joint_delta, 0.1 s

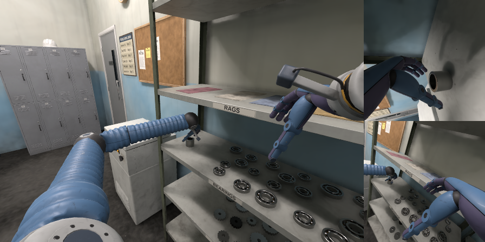R joints 123 24 -83 130 -115 65 -74, 430 197 1355, 14 49 -86, 87 35 34, 116, tips 15 -27 139, 23 111 142, 6 111 142, -11 112 137. L joints 57 78 -53 95 37 -66 19, 714 796 1045, 1 58 -82, -99 -11 -9, 88, tips 15 11 144, 23 -92 142, 6 -93 142, -10 -93 137. Torso joints 412. Camera 61 78 1502, 60 73 -33, 77 -64 -1

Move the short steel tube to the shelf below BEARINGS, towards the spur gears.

Ri500500500r500500500 L487496496495489513512496t500501500i500501500m500501500r500501500
